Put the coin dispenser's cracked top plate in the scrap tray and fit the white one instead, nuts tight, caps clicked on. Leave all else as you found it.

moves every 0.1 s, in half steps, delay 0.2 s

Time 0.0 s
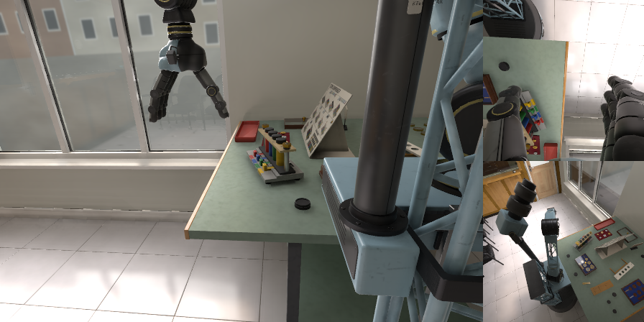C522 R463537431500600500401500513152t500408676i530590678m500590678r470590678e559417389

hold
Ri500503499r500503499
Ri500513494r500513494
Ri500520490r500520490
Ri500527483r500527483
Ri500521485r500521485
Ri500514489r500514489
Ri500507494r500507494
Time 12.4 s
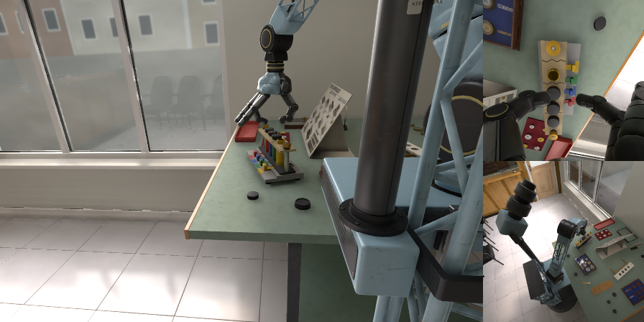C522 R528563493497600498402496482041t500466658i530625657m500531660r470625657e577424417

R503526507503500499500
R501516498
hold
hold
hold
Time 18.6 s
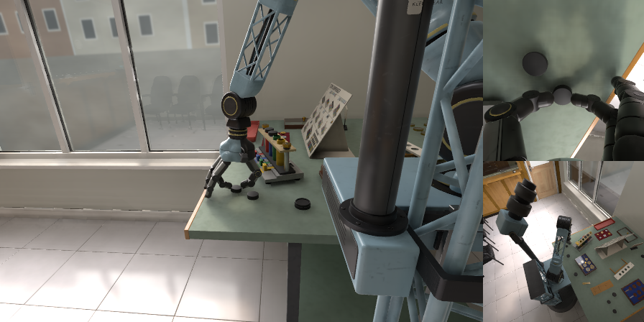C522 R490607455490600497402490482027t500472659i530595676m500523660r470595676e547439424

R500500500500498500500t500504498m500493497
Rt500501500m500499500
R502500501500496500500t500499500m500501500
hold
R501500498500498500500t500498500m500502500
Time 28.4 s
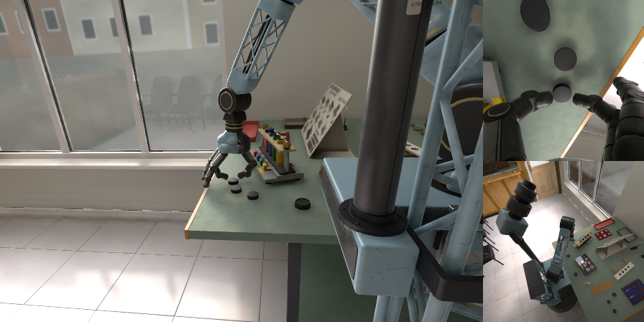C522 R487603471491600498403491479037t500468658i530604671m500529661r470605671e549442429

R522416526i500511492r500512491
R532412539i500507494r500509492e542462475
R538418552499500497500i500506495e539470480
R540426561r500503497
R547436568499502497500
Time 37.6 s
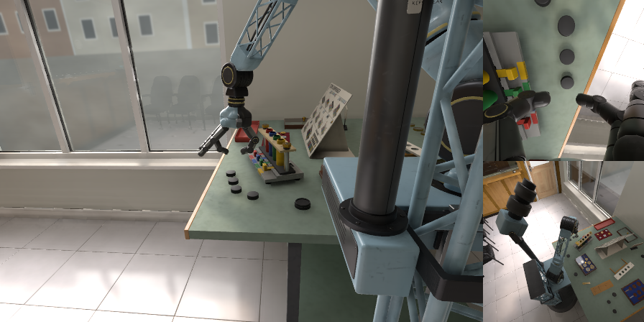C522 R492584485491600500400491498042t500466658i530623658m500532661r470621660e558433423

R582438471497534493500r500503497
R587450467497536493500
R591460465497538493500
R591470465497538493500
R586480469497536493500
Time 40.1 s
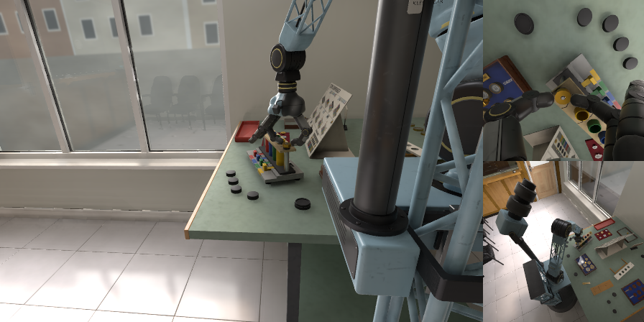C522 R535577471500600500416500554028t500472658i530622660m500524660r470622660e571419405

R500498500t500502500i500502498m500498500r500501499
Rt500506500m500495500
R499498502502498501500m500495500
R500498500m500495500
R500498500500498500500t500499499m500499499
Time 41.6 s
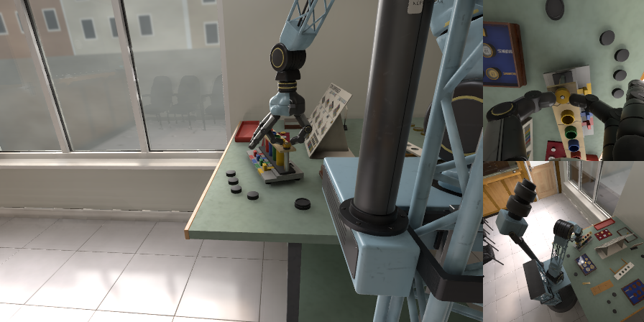C522 R535576471500600500401500487020t500475658i530617664m500519660r470613666e577419408

R500500500500406500500
R500502500500406500500t500509496m500488495r500496502
R500502500500406500500i500495503m500487494
R500502500498406499500t500510496i500494504r500496502
R500502500498406499500t500510495i500494504m500486493r500497502
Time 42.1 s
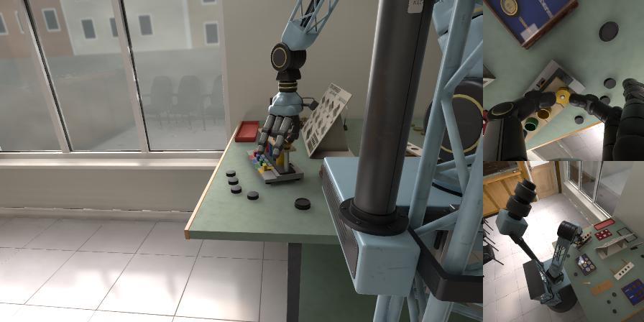C522 R535576470500600500449500414020t500476658i530610668m500519660r470606670e584419411

R500502500499406502500t500511495i500495503m500485493r500497502
R498502499499406502500m500484492r500496502e528508515
R498502499500412500500t500511494i500497501r500496502
R499502497500444500500t500512494i500496502m500482491r500496502
Ri500496502r500497502
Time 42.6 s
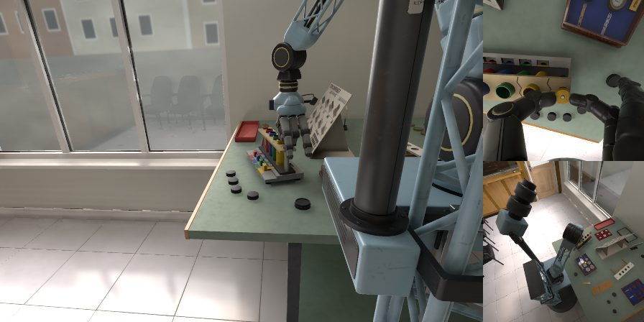C522 R535576470500600500534500406020t500476658i530603673m500520660r470602673e592421416

Rt500513493i500496502m500481490r500497502
Ri500496502r500497502
R500500500500500500500
hold
Ri500498501r500498500
hold
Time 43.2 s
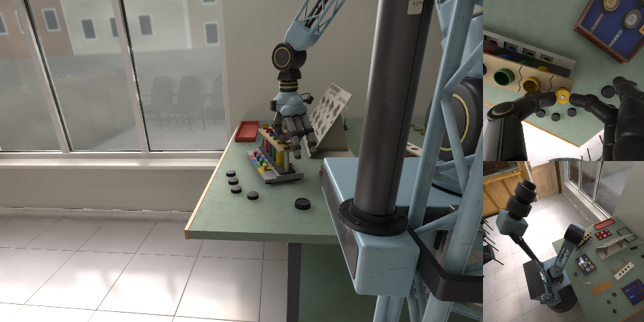C522 R535576470500600500543500410020t500476658i530597675m500520660r470597676e593422416

Rt500511494m500483491r500499500
R498500499500504500500t500505498i500500499m500493497r500501500
R498502496498510499500t500499500i500501500m500500501
R498502496498540499500m500501500r500501500
R497502498500574500500t500499500i500501500
R498502499500592500500t500499500m500502500
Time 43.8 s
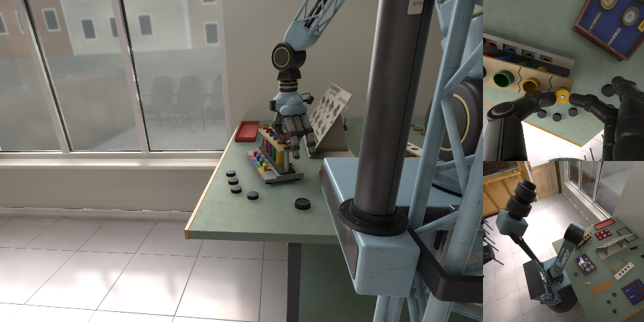C522 R535576470500600499530499405021t500475658i530597676m500520660r470596676e592421416

R499500497500596500500t500497500m500503500
R501500498500596500500t500495500m500505500
R498500499500594500500t500495500m500504500
R499500502500594500500t500498500i500508496r500508496
R501500503500596500500t500501500i500517490r500517490
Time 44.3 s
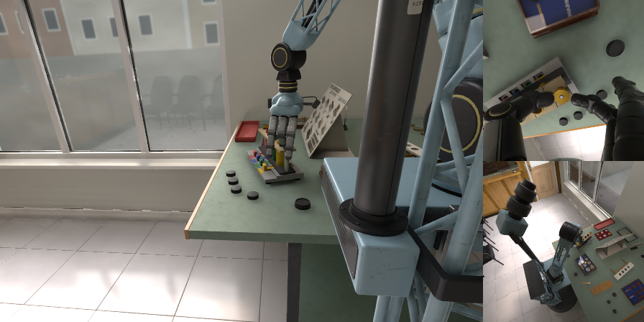C522 R535576470499600499444499417030t500471658i530597676m500525660r470597676e584420411

R500500500498596499500i500516490r500520487
R500500500498594499500t500502500i500515489r500516489
R501500503500592500500i500513490r500512491e467496481
R500498500501590498500i500510492r500507494
R500498500501592498500r500504496
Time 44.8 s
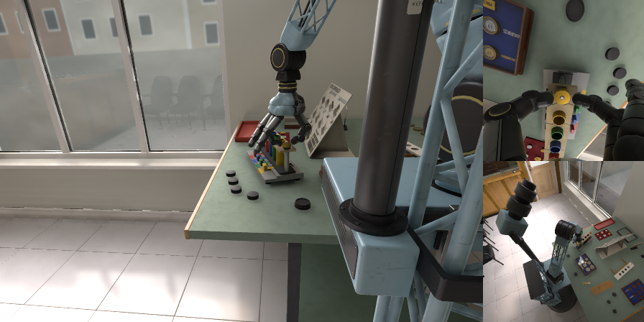C522 R535576471499600499400499493030t500472658i530618662m500525660r470620661e576419407

R501500503500592500500i500503498
R502500501500566500500
R500500500500526500500r500501499
hold
hold
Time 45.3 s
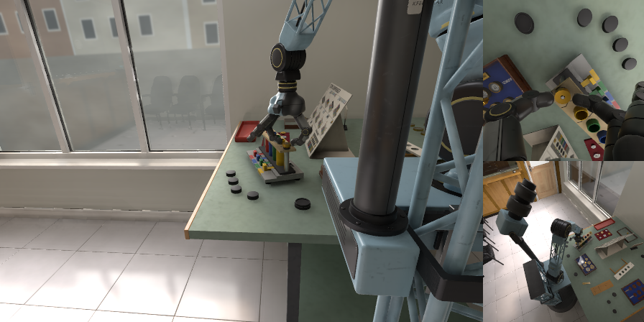C522 R535576471499600500417499555030t500472658i530625657m500525660r470624657e571419404

Rt500503500m500497500
R500500500500496500500t500505500m500495500
Rm500495500
R500500500500496500500t500504500m500495500
Rt500499500m500494500
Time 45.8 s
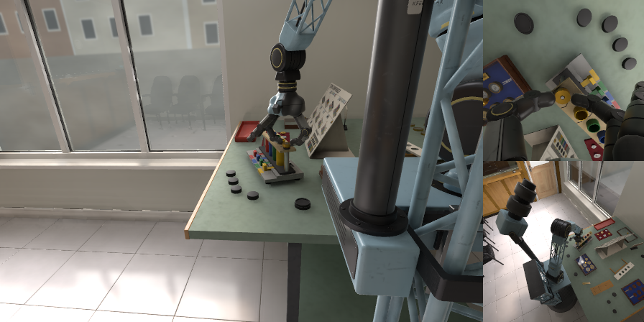C522 R535576471499600500415499553023t500475658i530625657m500521660r470624657e571419405

R500500500500490500500t500501498m500497498r500499501
R500500500500458500500t500502498i500497503m500495497r500496504
R501500498500424500500i500495505m500496497r500495505
R501500498500410500500t500504498i500494505m500495498r500493506
R503500499500408500500t500505498i500495504r500494505
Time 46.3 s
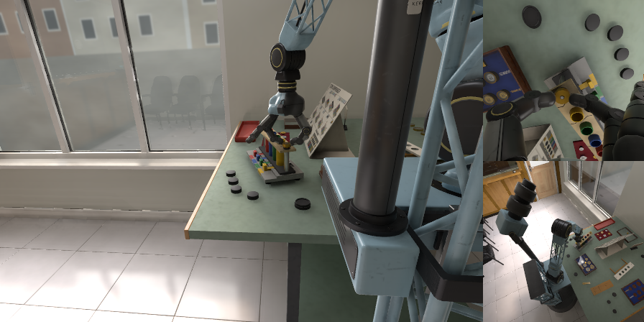C522 R534576471499600500403499524021t500475658i530622659m500519660r470622660e574419406

R502500501500406500500i500497502m500494498
R502500501500406500500t500505498i500499501r500495504
R502500501500406500500t500506498i500499500m500492497r500494504
R500500500500406500500t500506497i500499500
R500502500500406500500i500498501m500491496r500495503
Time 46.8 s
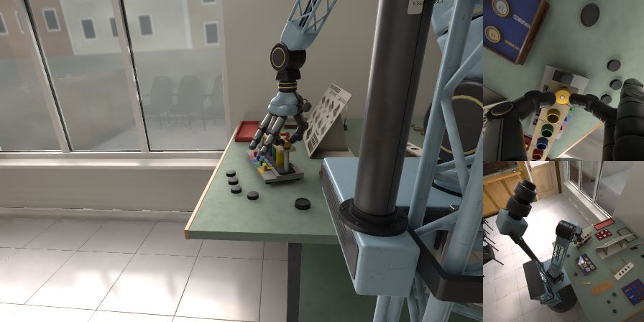C522 R535576470500600500421500439021t500475658i530613667m500519660r470613666e581419410

R500502500500406500500t500507496i500492505m500490495r500493504e524506515
R500502500500406500500i500492505r500492505
R500502500500404500500i500492505r500492505
R500502500500404500500i500493504r500493504
R500502500500410500500
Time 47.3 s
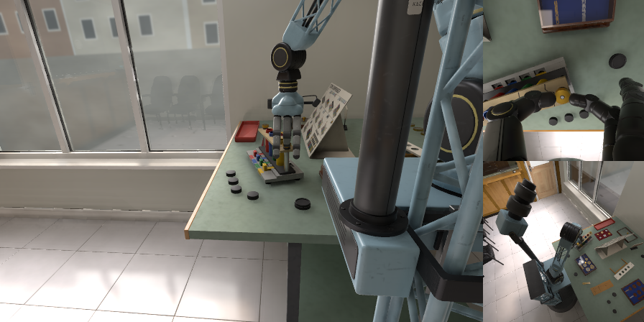C522 R535576470500600500499500400021t500475658i530604672m500520660r470603673e589421414

R500502500498442499500
Ri500497501r500498501
R498502499499498502500
Rt500507497i500497501
Ri500497501r500499500
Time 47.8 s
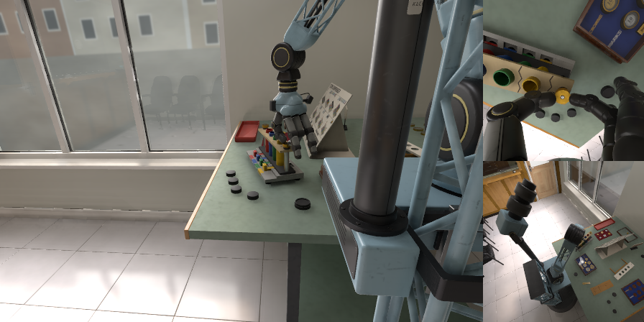C522 R535576470500600500543499410021t500475658i530598675m500520660r470598675e594422417

Rt500506498m500492497
R498502499500504500500t500502499i500501500m500497499
R498502499500512500500t500499500m500501500r500501500
R497502498500542500500
R497502498500578500500t500498500
R498500499501594498500m500502500e459490479
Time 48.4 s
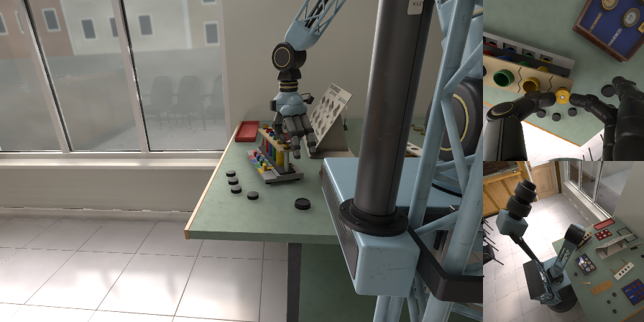C522 R535576470500600499536499407021t500475658i530597675m500520660r470598675e593422416

R500500500498596499500t500497500m500503500
R499500502500596500500t500495500m500504500
R501500503500596500500
R498498499500594500500t500499500i500512493m500502500r500512493
R498498499500594500500t500501500i500517490r500515491
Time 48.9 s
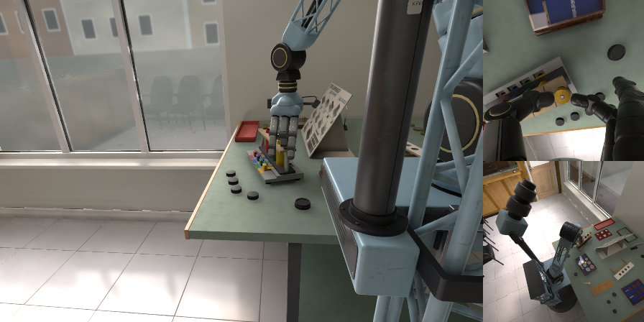C522 R535576471499600499443499418030t500470658i530597675m500524660r470598676e584420411

R500500500500592500500t500502500i500516490m500501500r500516490
R500500500500592500500t500502500i500515489r500514490
R502500501498590499500i500511491r500511492
R502500501498590499500i500508493r500507494e467498484
R499500502501590498500r500505496
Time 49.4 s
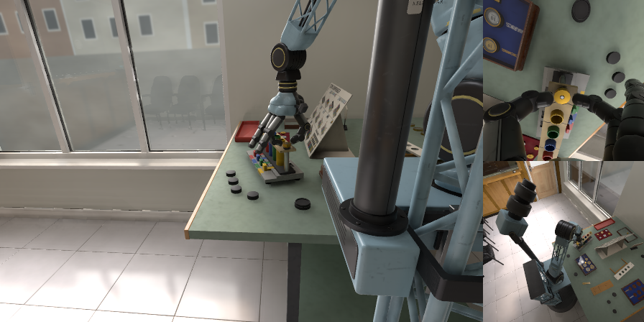C522 R535576471499600500401499484030t500472658i530618662m500525660r470618663e577419408

R499498502501588498500i500502498r500504496
R502498501500566500500
R502500501500530500500i500501499
hold
hold
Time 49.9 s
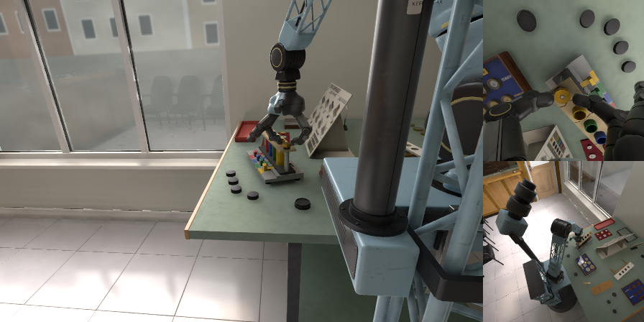C522 R535576471499600500417500555030t500472658i530624657m500525660r470624657e571419404

hold
R501500498500496500500t500504500m500496500
Rt500505500m500495500
R500500500500496500500m500495500
Rt500504500m500495500
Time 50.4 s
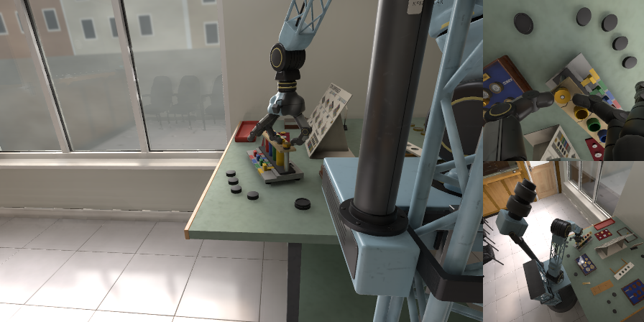C522 R535576471500600500416500554024t500475658i530624657m500523660r470625657e571419404

R500500500500496500500t500498500m500495500
R500500500500490500500t500500499i500499501m500497499r500499501
R500502500500458500500t500502498i500497503m500496497r500495505
R501500498500424500500i500496504r500493506
R501500498500410500500t500504499i500494505m500495498r500493506
